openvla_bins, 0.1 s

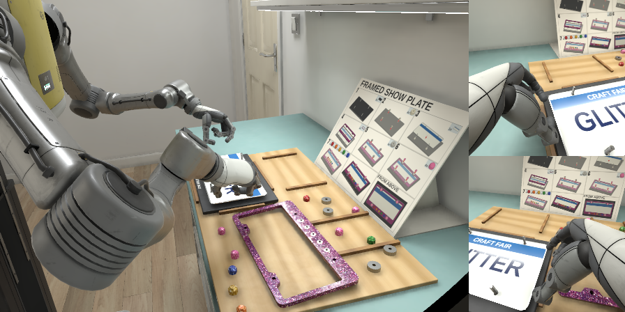R 3 82 904, -3 56 83, 98 -14 13, 56, tips 12 8 135, 19 100 136, 5 60 117, -11 43 72. L -46 -44 1213, 21 96 -18, -96 17 -20, 18, tips 16 -26 122, 17 -75 124, 7 -47 80, -11 -43 72. Base. Camera 500, -7 -92 -39

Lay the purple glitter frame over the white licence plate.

128 128 128 128 128 128 255 128 127 128 129 129 128 128 130 128 128 128 128 128 128 128 128 128 128 44 128 128 128 128 128 128 128 128 128 128 128 128 128 128 128
